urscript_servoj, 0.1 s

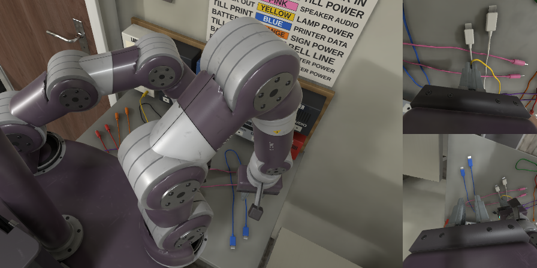R joints 31 -6 38 131 28 14 -83, 269 -283 209, 13 6 -99, -42 91 0, 24. L joints -46 56 14 97 -18 13 92, 346 -82 35, 6 4 -100, -48 88 0, 2. Torso joints 780. Base. Camera -130 -312 896, 57 26 -78, 48 -87 6
servoj([0.5366, -0.1133, 0.6596, 2.2922, 0.4956, 0.2502, -1.4531]) # right
rq_move(190) # right
servoj([-0.7957, 0.9828, 0.2361, 1.6934, -0.3217, 0.2227, 1.6085]) # left
rq_move(248) # left
set_torso([0.780])
set_base([0.000, 0.000, 0.0000])

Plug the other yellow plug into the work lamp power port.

servoj([-0.7957, 0.9837, 0.2396, 1.6936, -0.3258, 0.2189, 1.6130]) # left
rq_move(255) # left
set_base([0.000, 0.000, 0.0001])
